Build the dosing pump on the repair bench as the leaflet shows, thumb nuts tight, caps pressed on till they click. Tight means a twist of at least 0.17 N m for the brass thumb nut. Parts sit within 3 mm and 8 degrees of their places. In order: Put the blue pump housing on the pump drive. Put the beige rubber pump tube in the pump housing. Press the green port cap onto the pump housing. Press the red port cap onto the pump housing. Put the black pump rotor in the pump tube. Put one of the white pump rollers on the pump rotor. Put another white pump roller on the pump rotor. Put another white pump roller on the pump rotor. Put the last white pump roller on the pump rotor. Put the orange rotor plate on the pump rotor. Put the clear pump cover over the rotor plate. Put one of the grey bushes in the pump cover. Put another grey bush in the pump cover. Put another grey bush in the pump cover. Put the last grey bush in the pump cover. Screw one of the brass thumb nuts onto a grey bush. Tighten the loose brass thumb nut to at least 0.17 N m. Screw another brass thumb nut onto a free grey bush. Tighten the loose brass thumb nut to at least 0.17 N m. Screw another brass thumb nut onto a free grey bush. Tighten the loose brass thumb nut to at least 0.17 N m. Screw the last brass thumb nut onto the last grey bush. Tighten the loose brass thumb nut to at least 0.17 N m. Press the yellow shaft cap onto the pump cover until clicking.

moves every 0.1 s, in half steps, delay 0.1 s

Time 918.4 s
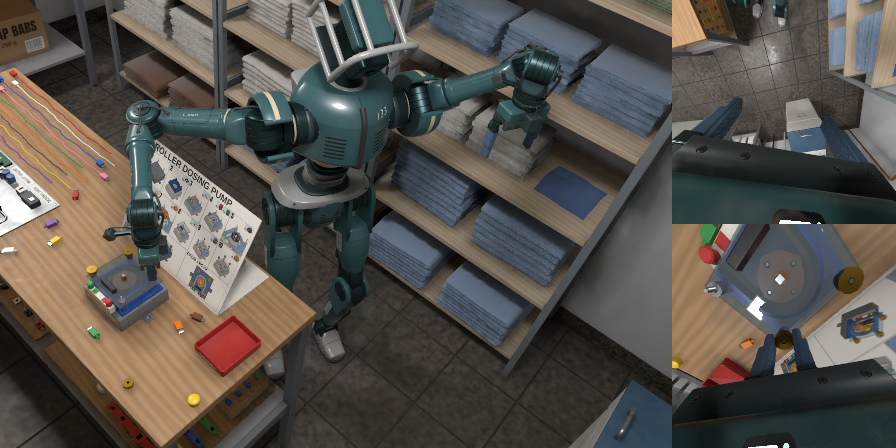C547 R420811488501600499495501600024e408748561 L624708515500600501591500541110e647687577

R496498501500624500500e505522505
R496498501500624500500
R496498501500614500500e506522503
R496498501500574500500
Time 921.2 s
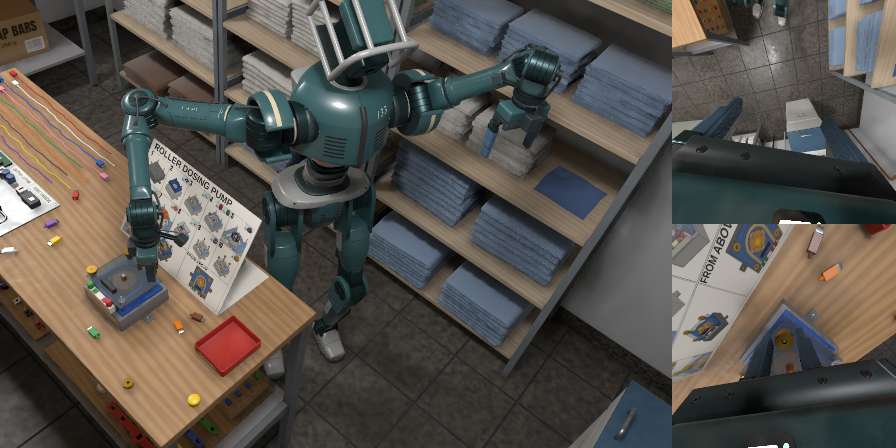C547 R419811488501600498539498408032e406737559 L624708515500600500591500541110e647687577

R500500500500380502500e499488494
R500502500500380502500e499492494
R500500500500386502482e502496500
R500500500500424502500
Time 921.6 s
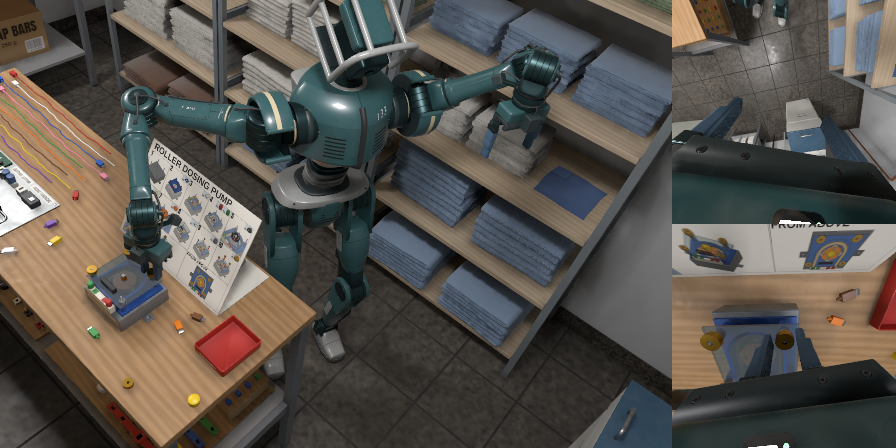C547 R420811488501600498595499470031e406735559 L624708515500600501591500541110e647687577

R500500500500466500500
R500500500500490500500
hold
hold
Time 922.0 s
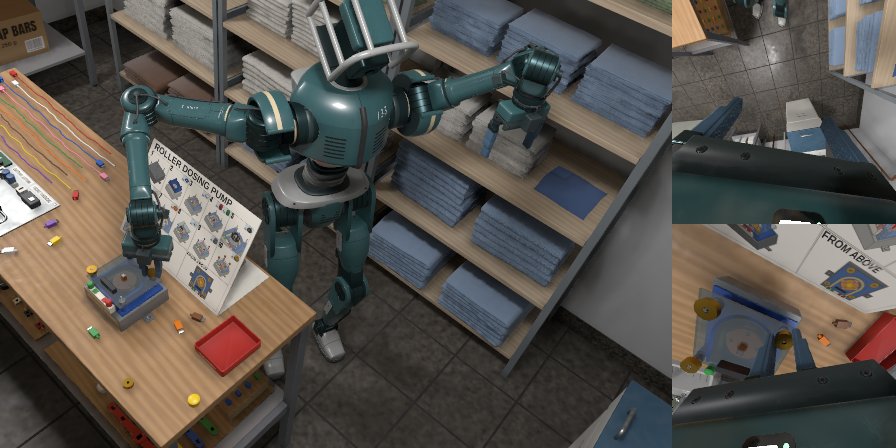C547 R420811488501600498600499495023e406734559 L624708515500600500591500541110e647687577

R500500500500550500500e500504500
R500500500500598498500e502512502
R500500500500620498500
R500500500500622498500e500506500
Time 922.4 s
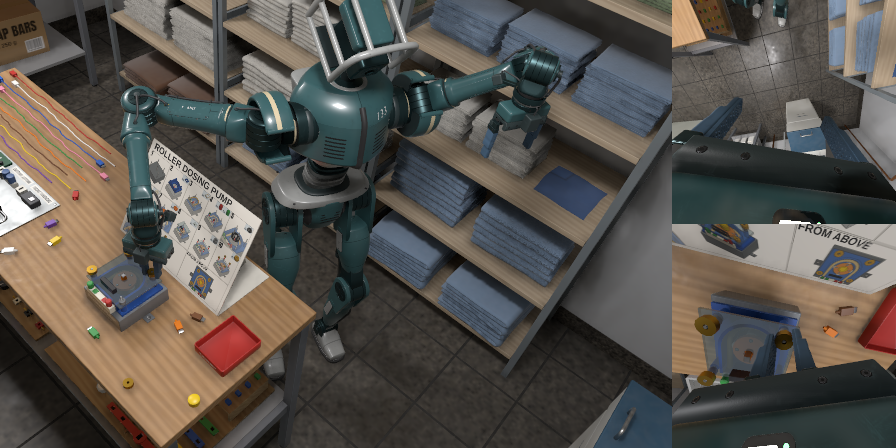C547 R420811488500600498588499453023e406735559 L624708515500600500591500541110e647687577

R498500500500622498500e501512506
R498500500500622498500
R498500500498622498500e501510506
R500500500498622498500
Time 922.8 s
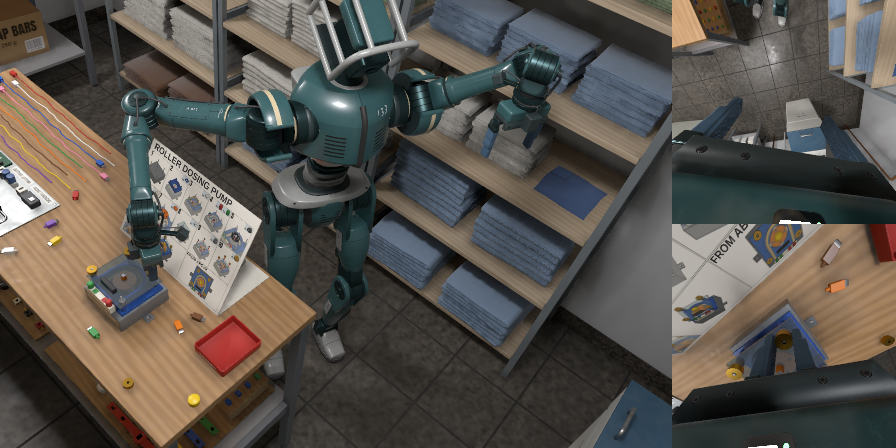C547 R420811487500600499520499402022e406737559 L624708515500600500591500541110e648687577

R500500500498622498500e501512504
R500500500498622498500e501510504
R500500500498622498500e502514502
R500500500500622498500e501514504
